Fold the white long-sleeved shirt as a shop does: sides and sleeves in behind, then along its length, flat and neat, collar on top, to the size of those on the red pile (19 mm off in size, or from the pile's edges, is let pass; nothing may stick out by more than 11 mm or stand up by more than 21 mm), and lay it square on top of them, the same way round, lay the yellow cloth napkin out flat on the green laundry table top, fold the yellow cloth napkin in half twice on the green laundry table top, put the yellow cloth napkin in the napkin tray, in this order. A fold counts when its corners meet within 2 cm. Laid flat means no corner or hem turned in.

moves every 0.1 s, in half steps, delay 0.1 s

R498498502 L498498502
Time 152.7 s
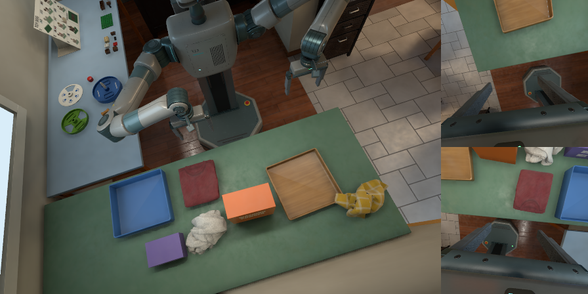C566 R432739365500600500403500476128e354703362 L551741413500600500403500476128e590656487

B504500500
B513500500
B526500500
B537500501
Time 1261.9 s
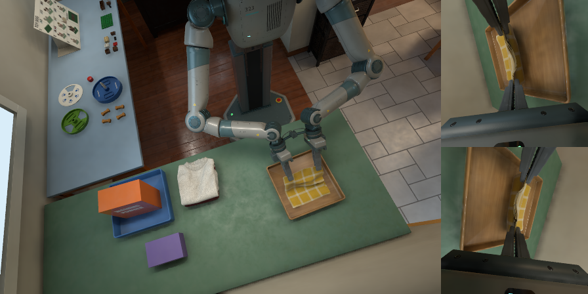C566 R534792323529575440530434431004e433740384 L567792334516574435480567571003e622738431

R491518520 L493514520
R493512516 L493510516
R496504510498500500500 L498504508498500498500
hold
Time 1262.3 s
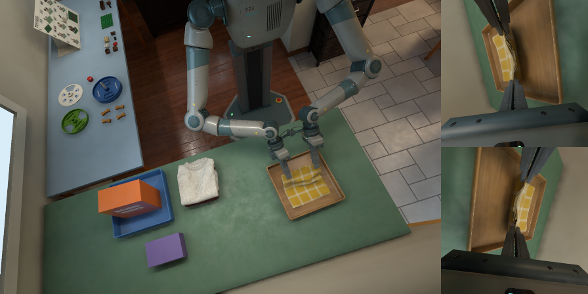C566 R533795325530574439530432432004e430743387 L566795337516573434480568570003e622740433

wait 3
R500498502
L498498504
R500500504 L498500506
R498504508 L498504512
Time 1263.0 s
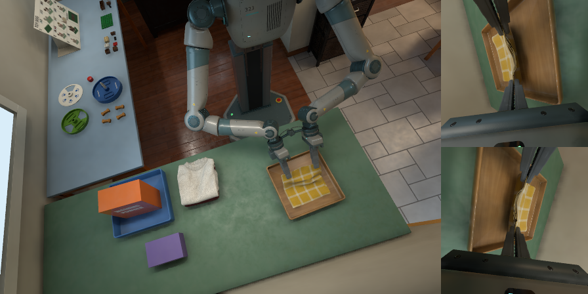C566 R533795326530574439530432433004e430744387 L566795337517573434481569570003e621741434

R495508516498500500500 L497508518
R493512520 L497512524498500500500
R493514524496500500500 L493514526
R493516524 L491516526
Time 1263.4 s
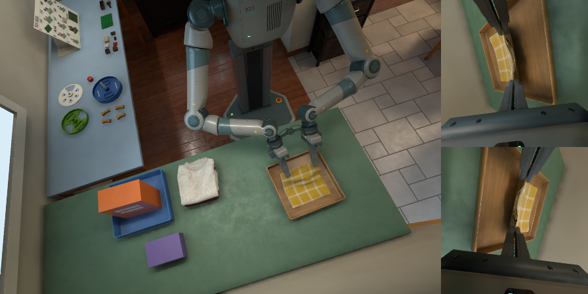C566 R532797328530573438530432433004e430745389 L565797340517572433481569570003e622742435

R495520524496500500500 L491516524498500500500
R495522522 L491520522
R495524520 L491524522
R495526520 L491524520
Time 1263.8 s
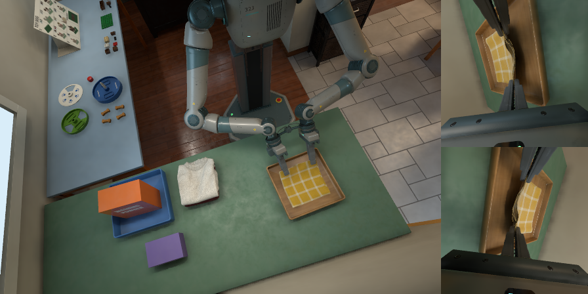C566 R531801332530572437529431434004e428747392 L564801344517572433481569569003e621744438

R495526520 L491526518
R495522518 L493526516
R495516514 L496520512
R498512510 L498512508
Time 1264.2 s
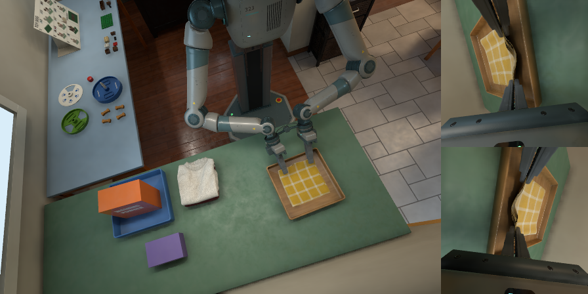C566 R531805335530572437529430435004e428750395 L562805346517572433481570569003e620747441

R498506506 L498506506
hold
hold
hold
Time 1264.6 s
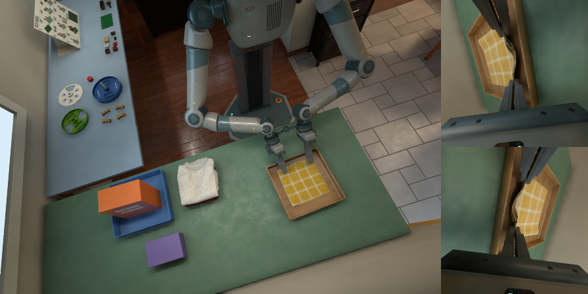C566 R530807335530572437529430435004e427751396 L562807347517572432481570569003e620748441

R502496500500500500514 L500496500500500500514
R502492498 L500494498
R504490494 L500492496
R502490494 L502492496
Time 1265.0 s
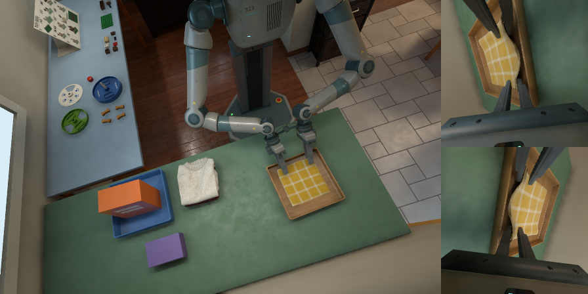C566 R531806335530572437530430434018e428750396 L562806347517572432481570569017e620748441

R500490498 L502492500
R496490504 L500492506
R494488510 L498490510
R494488512 L497488514
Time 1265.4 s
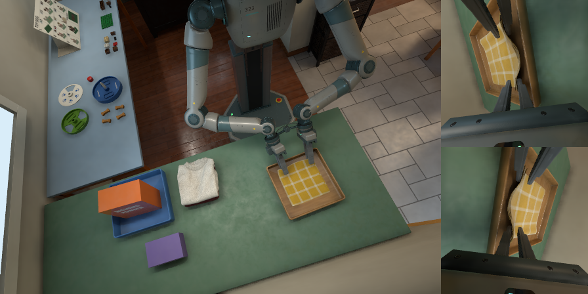C566 R531805335530572437530431434018e428750395 L562805347517572432481570569017e620747441

R491488516 L497484516
R489486516 L495482518
R491484518 L495482520
R493482518 L495482520
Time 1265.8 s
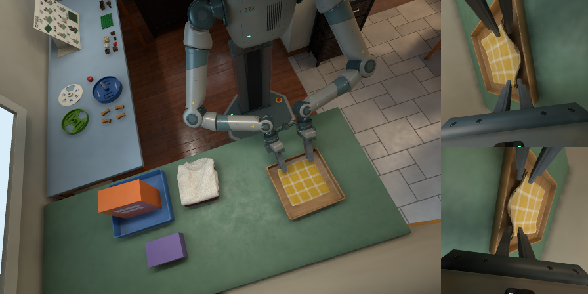C566 R529803337530572437530430434018e426750395 L562803349517572432481570569017e621747442

R493482520 L495480520
R493480520 L497476520e508492498
R493476520 L497476520
R493472518 L495474518
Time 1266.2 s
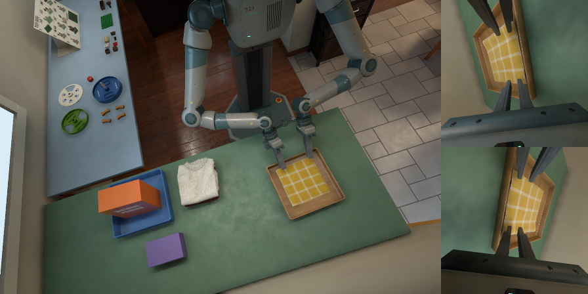C566 R528800340530572437530430434018e424750396 L561799352517572432481570569017e622747443

R493468518 L495472518
R491466516 L495468516
R493464514 L497464514
R494462510 L498462512
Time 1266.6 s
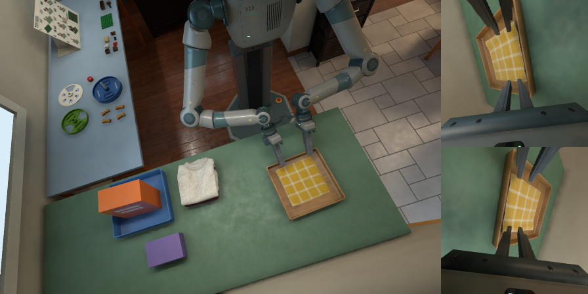C566 R527795343530572437529431434018e423749396 L560795355517572432481570569017e623746442

R498462506 L498462508
R498464502 L500466504
L500476502
hold
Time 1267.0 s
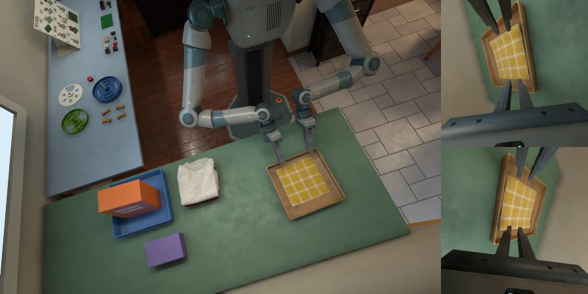C566 R526788344530572437529430434018e422747394 L560789356517572432481570569017e624744441

R500496502
R500496502
hold
hold
R492484502502500500504 L506492510502500502504
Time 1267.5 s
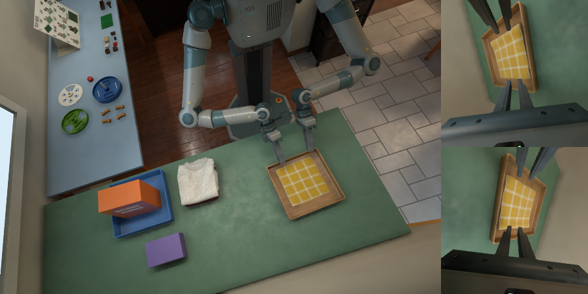C566 R526788344530572437529431434018e422747394 L560788356517572432481570569017e624744441

R482466501506502502513 L511486520504498502513
R466438501514504505500e485460463 L521472535508498502500
R450418500520506507510 L528464547512498502510
R430408501524506509500 L536462553514498503500
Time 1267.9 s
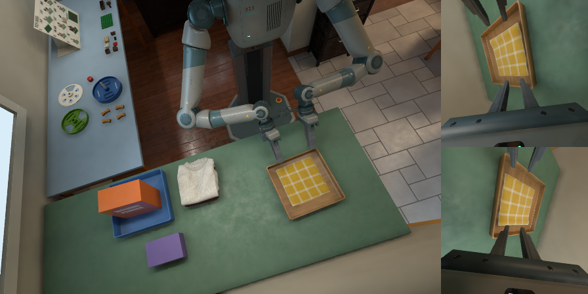C566 R523781343528575440529434431040e421744391 L563785360516574435479567571040e626743442

R418410503526506511509 L542470558516496505509
R412418503526506509500 L548478558514496503500e549470526
R410428501524506509509 L552486558512498502509
R400434500522504509500 L558490556510498502500
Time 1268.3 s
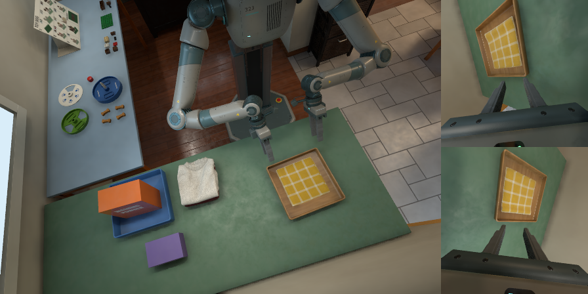C566 R509766343522584451530446421058e414733384 L570780370516580442477560576058e633739446

R388436498520504509509 L564492556508498502509
R378436499520504507500 L572492557508498502500
R370440501520506507509 L576494557508498502509
R370446501520506507500 L576494555510498502500
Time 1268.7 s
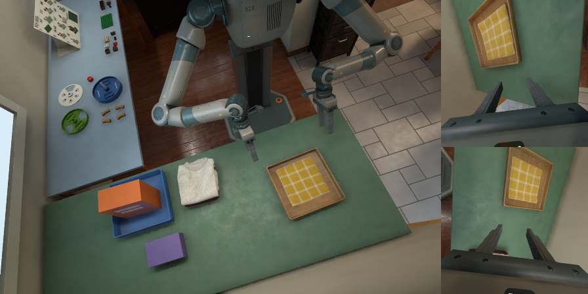C566 R490755343517591461530458415076e401722383 L582779379515583446475556579076e644733455

R372454499520506509509 L574498555510498502509
R372458497520504509500 L572500553510498502500
R370462495520504507508 L572502555508498502508
R368466493520506507500 L570502555508498500500
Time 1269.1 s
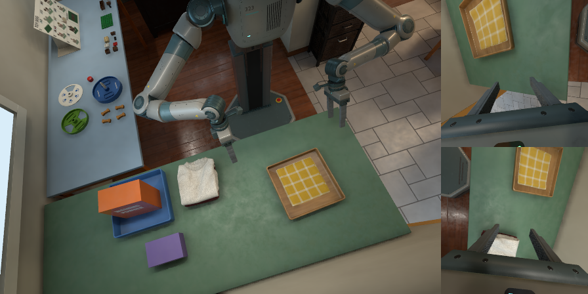C566 R467747342512595471529469409093e385710388 L595779388514586451473551582093e655725467

R368468493518506507508 L566500555508498500508
R370468493518504507500 L562498554508500502500
R370470493516504507508 L562498554508500502508
R370470493516504507500 L564500556508498502500
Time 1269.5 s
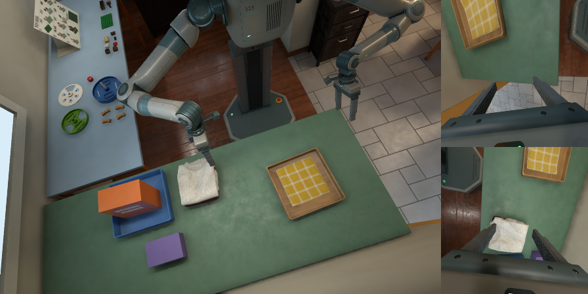C566 R444742341507598482528481406109e371699396 L606779398514588455472547584109e662715479

R368472493514504507508 L564502558508498502509
R368474493514504507500 L564504560508498502500
R368478493514504507508 L562504560508498502507
R374484493514504507500 L560502558508498502500
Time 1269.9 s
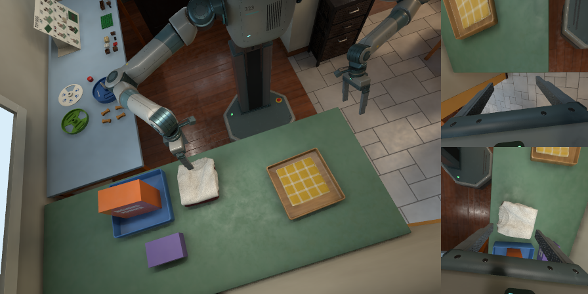C566 R421738339504600491526490404125e362690405 L617780408513591460471542586125e668704492

R384490492514504507500 L554504552508498502503
R406494492512504504500 L543502540
R434496496508502504500 L531500527504500500500
R462496499 L517500517
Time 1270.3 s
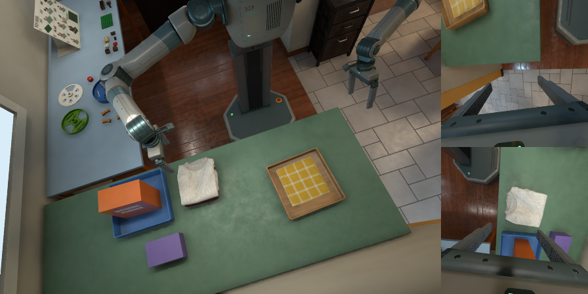C566 R402736337501600499524499403126e358686409 L626780416512592463469539587128e671693501

hold
R496498502
hold
L500498502
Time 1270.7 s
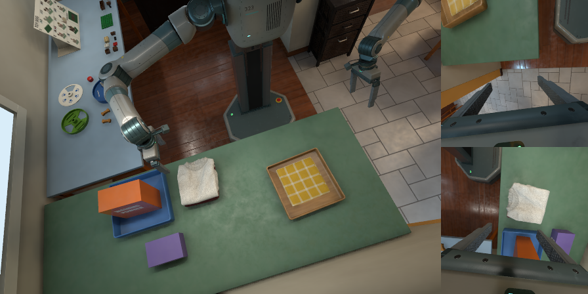C566 R399736337500600500524500403126e358685410 L627781417512592464470538587128e671690503

hold
B501497500
B504489500
B508478499
B511466499
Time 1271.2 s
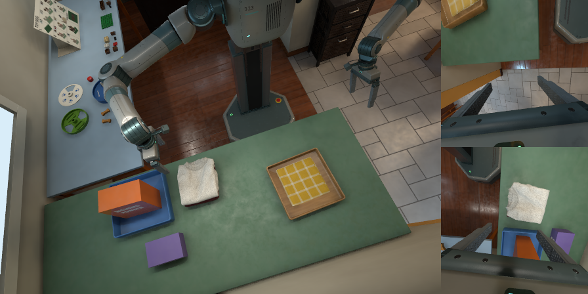C566 R398735336500600500524500403126e356685409 L626781416512592464470538587128e669690502

B514456499
B517448499
B519443498
B520441498
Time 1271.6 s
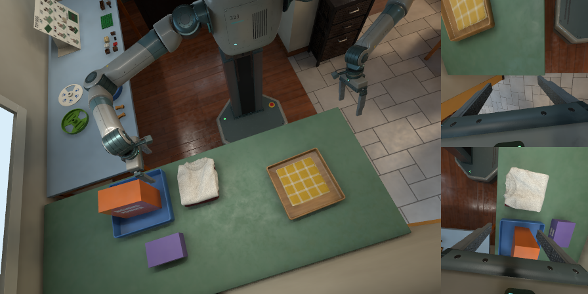C566 R381736326500600500524500403126e340685399 L609781405512592464470538587128e653691491

B520441499
B519443499
B518448498
B515455498
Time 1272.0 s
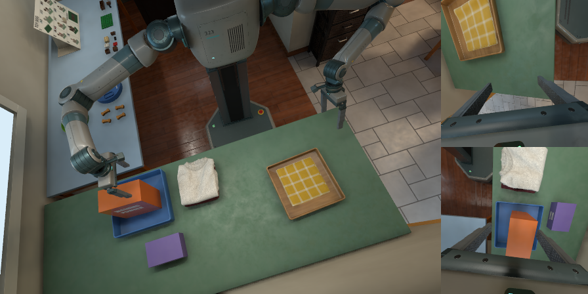C566 R357736311500600500523500403126e316685385 L586781390512592464470538588128e630690476

B512464499
B509475500
B505487500
hold
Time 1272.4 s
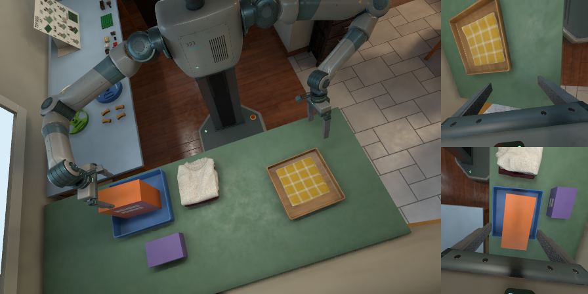C566 R341737302500600500523500403126e302685376 L570780380512592464471538588128e616690466

hold
hold
hold
hold
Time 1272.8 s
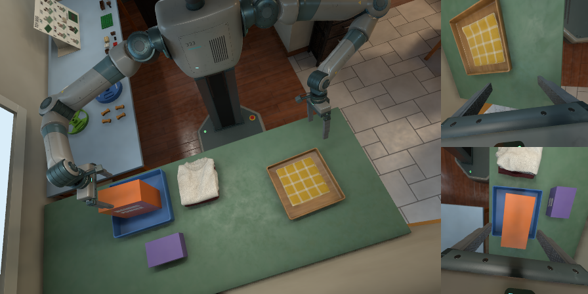C566 R342736302500600500523500403126e301685376 L571781380512592464471538588128e615690466

hold
hold
hold
hold
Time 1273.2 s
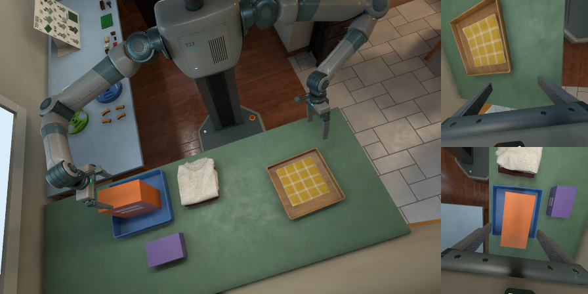C566 R341736302500600500523500403126e301685376 L570780380512592464471538588128e615690465

hold
hold
hold
R502508500
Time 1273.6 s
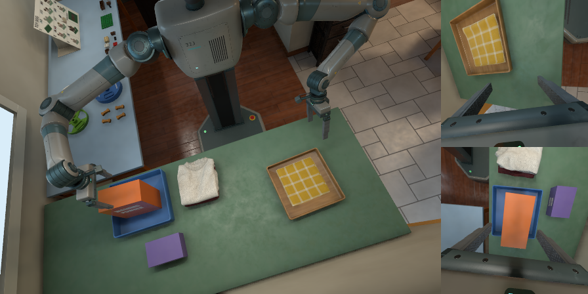C566 R341736302500600500523500403126e301685376 L570781380512592464471538588128e615690465

R504520498
R506540496
R506556492500498500500
R504570494
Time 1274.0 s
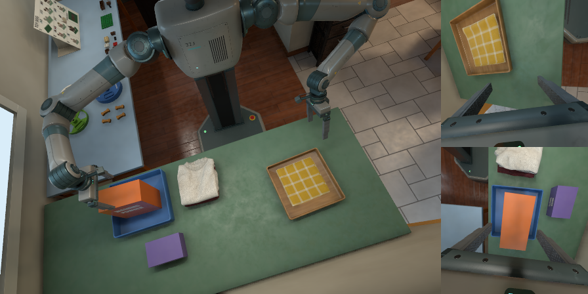C566 R342739301500600500523500403126e301686375 L570781380512592464471538588128e615690465

R500576496
R498578500
R498578500
R500574502
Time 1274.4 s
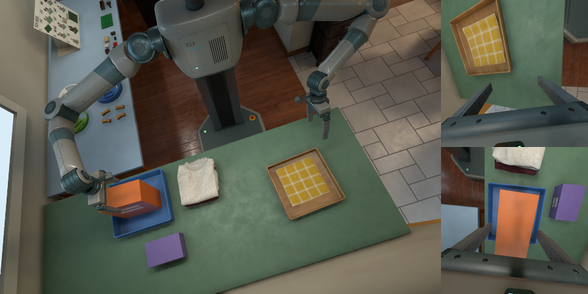C566 R342753300500600500524500403126e302690375 L570781380512592464471538588128e615690465

R502568502
R502552502
R500536502
R500518502
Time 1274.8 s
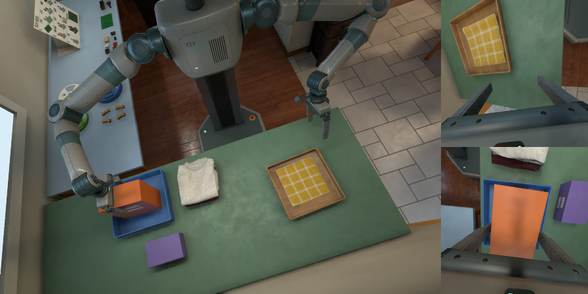C566 R342765300500600500524500403126e303694376 L570781380512592464471538588128e615690465

R500508502
hold
hold
hold
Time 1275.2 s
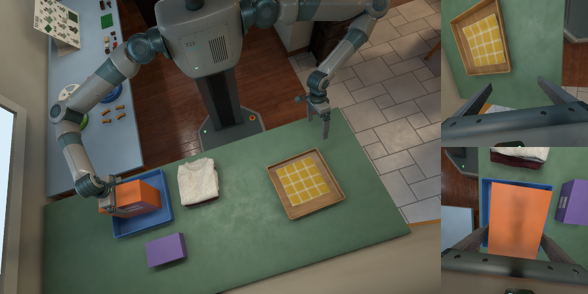C566 R342768300500600500524500403126e303695376 L570781380512592464471538588128e615690465

R500498502500500500460
R500498502500500500460
R500498502500500500460
R500498500498500500460
R500496500500500500490
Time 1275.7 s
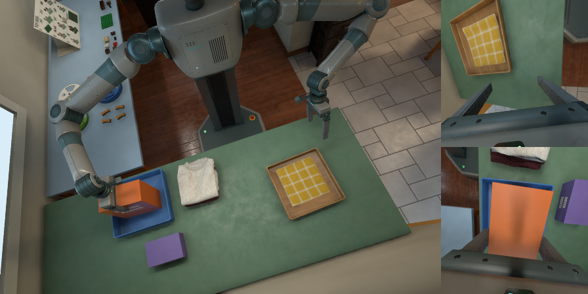C566 R342768300500600500524500403100e303695376 L570780380512592464471538588128e615690465

R500496500500500500490
R500496500500500500490
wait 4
R500490500
R502482500
R502464502
R502446502498500500500
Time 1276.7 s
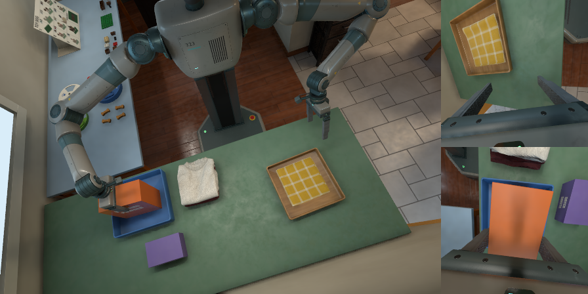C566 R342768300500600501524501403100e303695376 L570781380512592464471538588128e615691465

R502430502
R502416504
R502418506
R502424504
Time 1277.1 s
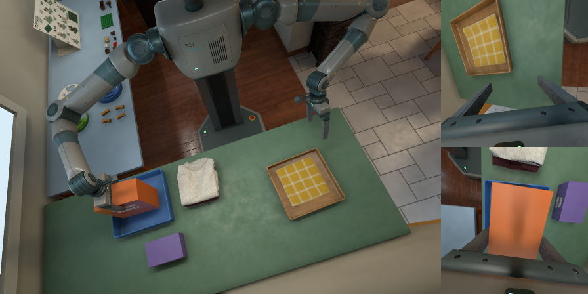C566 R342758300500600500524500403100e302692376 L570780380512592464471538588128e615690465

R502432502
R504432500
R506430500
R506430500
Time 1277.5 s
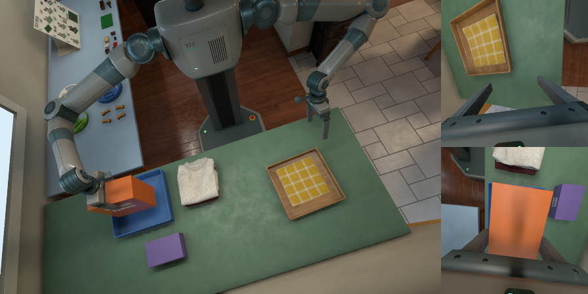C566 R342748300500600500524500403100e302690375 L570780380512592464471538588128e615690465

R506432502
R506434502
R506434500
R506438498
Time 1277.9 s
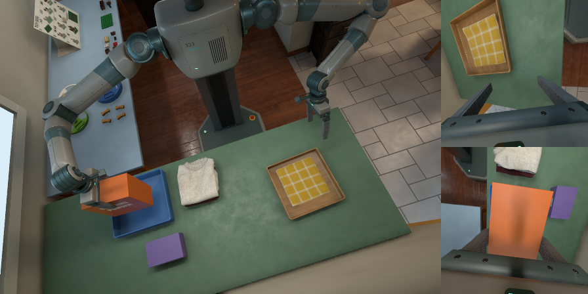C566 R343739300500600500524500403100e302688374 L570780380512592464471538588128e615690465

R506446498
R504458500
R504470502
hold
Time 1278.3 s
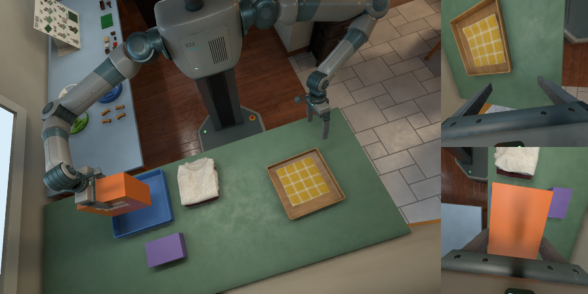C566 R343732299500600500524500403100e303687372 L570780380512592464471538588128e615690465

hold
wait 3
R506482506
hold
hold
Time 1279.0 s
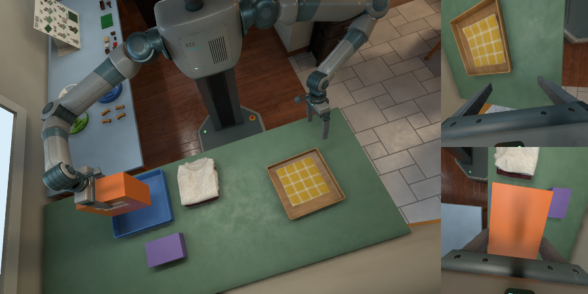C566 R343732299500600500524500403100e304687372 L570780380512592464471538588128e615690465

hold
hold
R510484500
R518484493
R535484475e527508461
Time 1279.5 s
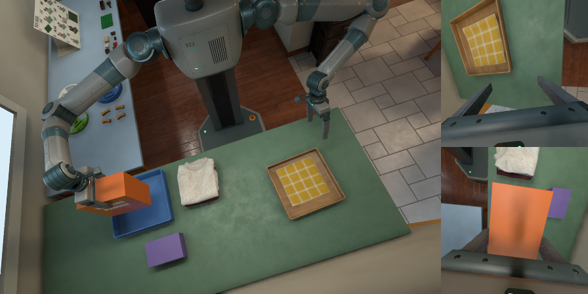C566 R344732299500600500524500403100e304687371 L570780380512592464471538588128e615690465

R549482462e538500447
R562482454e542488440
R568482455e546488438
R568484457500500500500e548492440
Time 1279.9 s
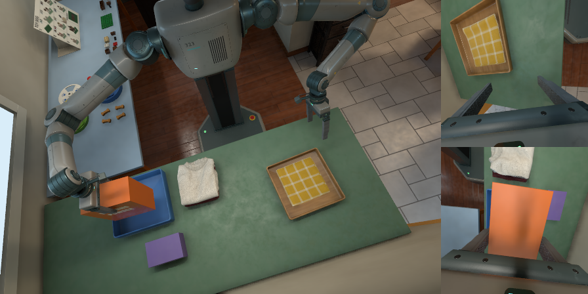C566 R351732293500600500524500403100e309687364 L570780380512592464471538588128e615690465

R568482459e550488440
R565482462
R567482465e550492450
R571482471e548486454
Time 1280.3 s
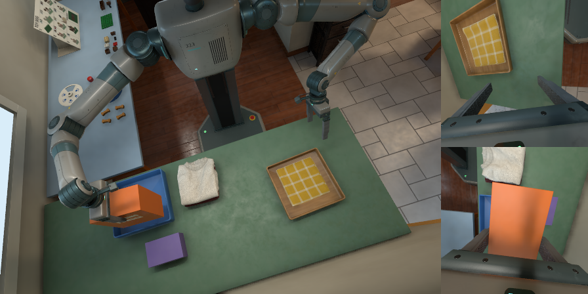C566 R362732285499600501523501403100e317686354 L570781380512592464471538588128e615690465

R573482475e550482454
R575482477
R575482477
R577486481
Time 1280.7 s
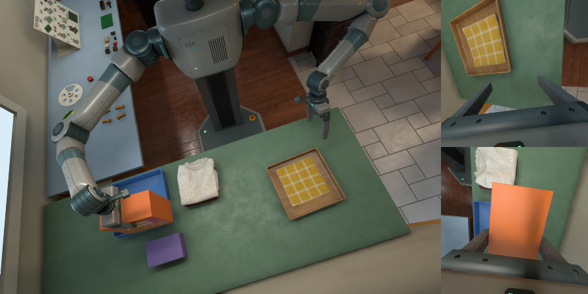C566 R374731279500600500523500403100e325684346 L570780380512592464471538588128e615690465

R579488485e554490460
R582490489e551482462
R582490489
R582488491e559490462
